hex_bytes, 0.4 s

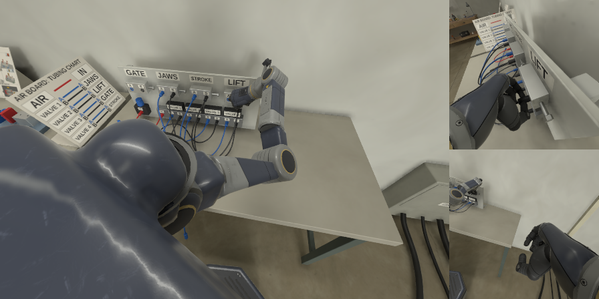R 571 245 -213, -28 89 35, 30 -26 92, 10, tips 17 29 106, 18 64 108, 6 44 74, -10 40 66, -21 39 59. L 70 479 670, 7 91 41, 98 0 -18, 2, tips 16 -35 105, 18 -58 107, 6 -46 63, -10 -44 55, -22 -42 50. Base. Head 50 50. Camera 1516, 0 76 64, 100 0 0

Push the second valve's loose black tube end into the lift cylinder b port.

7FF80A803800800800E6E80080080080080080080080080080080080080080080077B7E97E6800800800FFF8008008008008008008008008008008008008008008008058037FF800800
